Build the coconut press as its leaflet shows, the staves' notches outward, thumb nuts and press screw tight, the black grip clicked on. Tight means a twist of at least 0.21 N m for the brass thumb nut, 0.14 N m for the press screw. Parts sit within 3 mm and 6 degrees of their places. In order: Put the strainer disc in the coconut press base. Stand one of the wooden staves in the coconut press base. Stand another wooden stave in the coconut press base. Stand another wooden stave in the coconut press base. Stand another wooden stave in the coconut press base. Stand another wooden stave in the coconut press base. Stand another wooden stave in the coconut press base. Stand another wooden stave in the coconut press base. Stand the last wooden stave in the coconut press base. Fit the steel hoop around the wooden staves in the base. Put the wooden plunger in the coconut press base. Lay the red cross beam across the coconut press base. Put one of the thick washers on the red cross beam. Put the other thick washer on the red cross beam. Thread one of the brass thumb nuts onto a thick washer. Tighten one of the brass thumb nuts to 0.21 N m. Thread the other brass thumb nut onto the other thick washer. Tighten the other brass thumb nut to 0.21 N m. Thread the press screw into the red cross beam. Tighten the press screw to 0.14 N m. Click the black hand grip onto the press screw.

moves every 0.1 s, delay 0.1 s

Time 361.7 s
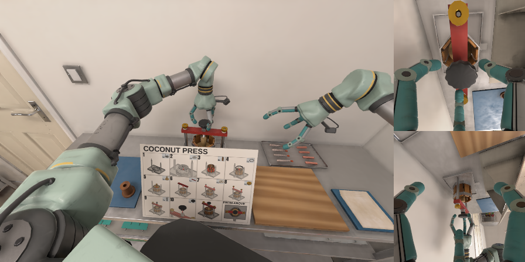C541 R580589357450583525424472441129t500427647i563536647m437536647e613554272 L509602387501600499532498405075t500546646i539477646m461477646e450554348 E526540

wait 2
L500492498
L499479498
L490465497
L474456495
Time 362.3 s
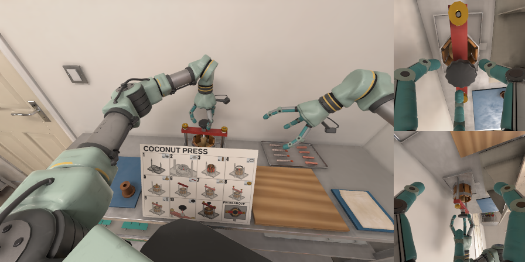C541 R580589357450583525424472441129t500427647i563536647m437536647e613554272 L509599387501600499532498405075t500546646i539477646m461477646e450550347 E526540

L455460492
L440473489
L431487487500500501500e443498490
L429494487
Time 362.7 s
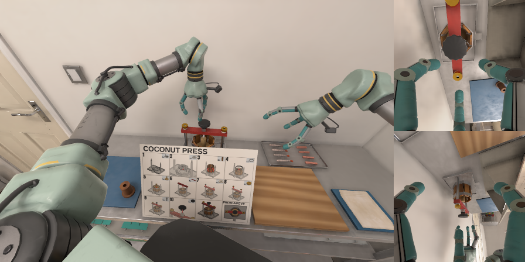C541 R580589357450583525424472441129t500427647i563536647m437536647e613554272 L490587384501600499532499405075t500546646i539477646m461477646e432544345 E526540

L429496487
L430497487500500501500
L430497487
L431497487
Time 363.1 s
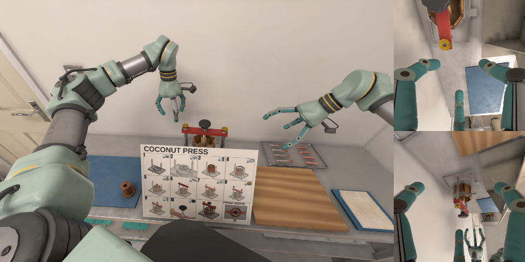C541 R580589357450583525424472441129t500427647i563536647m437536647e614554272 L468586381501600500532499405075t500546646i539477646m461477646e411545338 E526540

L436497488
L444497489
L460497491
L478497494
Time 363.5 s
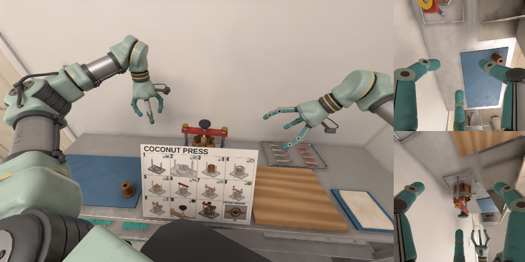C540 R580589357450583525424472441129t500427647i563536647m437536647e614554273 L447586378501600500532500405075t500546646i539477646m461477646e397545329 E526540

L493498497
hold
hold
L501498498501500500500
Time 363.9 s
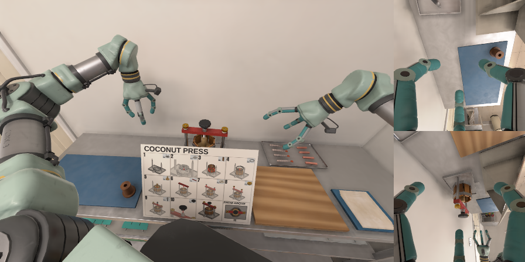C541 R580590357450583525424472441129t500427647i563536647m437536647e614554272 L443586377500600499532499405075t500546646i539477646m461477646e396545328 E526540

L500498498
hold
hold
hold
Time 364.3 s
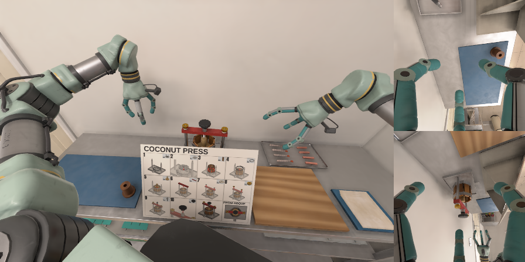C541 R580589357450583525424472441129t500427647i563536647m437536647e614554272 L443586377501600500532500405075t500546646i539477646m461477646e395545328 E526540

hold
hold
hold
hold
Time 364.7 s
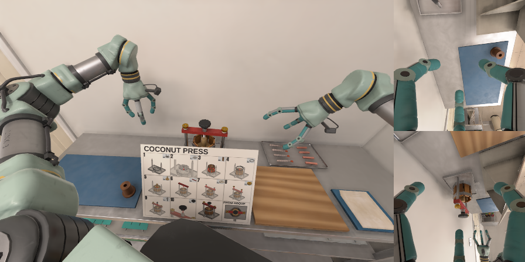C541 R580589357450583525424472441129t500427647i563536647m437536647e614554272 L443586377500600500532500405075t500546646i539477646m461477646e395545328 E526540

hold
hold
hold
hold
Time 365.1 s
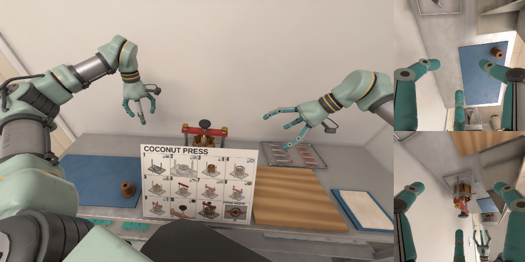C541 R580589357450583525424472441129t500427647i563536647m437536647e614554272 L443586377500600500532500405075t500546646i539477646m461477646e395545328 E526540

done
